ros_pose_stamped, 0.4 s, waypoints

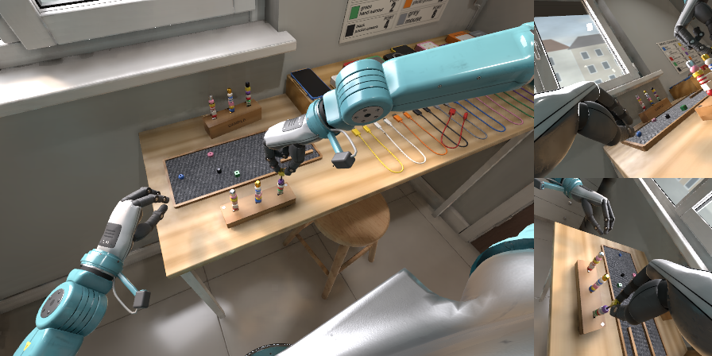R 440 -227 113, 0 -1 -100, 77 64 0, 1, tips 15 36 125, 16 58 126, 7 45 65. L 519 21 55, 50 -64 -59, -54 30 -79, 2, tips 15 -38 124, 21 -55 125, 4 -56 125. Base. Camera 165 -36 525, 52 -29 -80, -49 -87 0
right_pose: {position: {x: 0.4400, y: -0.2268, z: 0.1129}, orientation: {x: 0.423, y: 0.906, z: -0.003, w: 0.003}}
right_gripper: {position: 0.0008}
right_thumb: {thumb_x: 0.0153, thumb_y: 0.0356, thumb_z: 0.1246}
right_index: {index_x: 0.0159, index_y: 0.0579, index_z: 0.1261}
right_middle: {middle_x: 0.0065, middle_y: 0.0448, middle_z: 0.0648}
left_pose: {position: {x: 0.5192, y: 0.0215, z: 0.0550}, orientation: {x: -0.389, y: 0.801, z: -0.445, w: 0.093}}
left_gripper: {position: 0.0024}
left_thumb: {thumb_x: 0.0148, thumb_y: -0.0381, thumb_z: 0.1242}
left_index: {index_x: 0.0210, index_y: -0.0553, index_z: 0.1253}
left_middle: {middle_x: 0.0042, middle_y: -0.0556, middle_z: 0.1254}
base: {forward: 0.0000, left: 0.0000, turn_left: 0.000}

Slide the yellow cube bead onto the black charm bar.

right_pose: {position: {x: 0.4400, y: -0.2268, z: 0.1109}, orientation: {x: 0.423, y: 0.906, z: -0.003, w: 0.003}}
right_gripper: {position: 0.0000}
right_thumb: {thumb_x: 0.0173, thumb_y: 0.0426, thumb_z: 0.1226}
right_index: {index_x: 0.0170, index_y: 0.0511, index_z: 0.1237}
right_middle: {middle_x: 0.0065, middle_y: 0.0447, middle_z: 0.0646}
left_gripper: {position: 0.0023}
left_thumb: {thumb_x: 0.0146, thumb_y: -0.0385, thumb_z: 0.1243}
left_index: {index_x: 0.0210, index_y: -0.0561, index_z: 0.1248}
left_middle: {middle_x: 0.0043, middle_y: -0.0550, middle_z: 0.1249}
base: {forward: 0.0000, left: 0.0006, turn_left: 0.000}
